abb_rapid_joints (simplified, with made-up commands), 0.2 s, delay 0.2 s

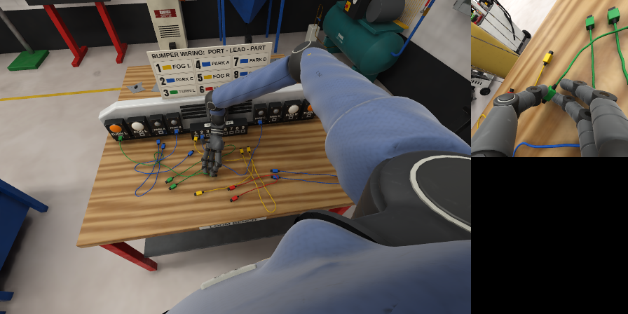R joints 77 36 -116 74 -63 46 123, 658 -224 902, -56 50 -66, 82 21 -53, 13, tips 0 -13 177, 15 29 178, -15 15 179. Torso joints 945. Base. Head -30 53. Camera 122 -45 1752, 52 -30 -80, -51 -86 0
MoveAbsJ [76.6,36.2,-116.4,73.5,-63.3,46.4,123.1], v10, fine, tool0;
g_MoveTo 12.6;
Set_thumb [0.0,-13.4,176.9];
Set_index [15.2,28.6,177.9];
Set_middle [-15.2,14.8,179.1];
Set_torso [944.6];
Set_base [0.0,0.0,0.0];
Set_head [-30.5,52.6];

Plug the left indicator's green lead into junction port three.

MoveAbsJ [76.0,36.2,-116.1,73.2,-62.7,45.9,123.1], v20, fine, tool0;
g_MoveTo 0.0;
Set_thumb [0.0,-8.0,174.4];
Set_index [15.2,28.3,177.6];
Set_middle [-15.2,6.3,176.2];
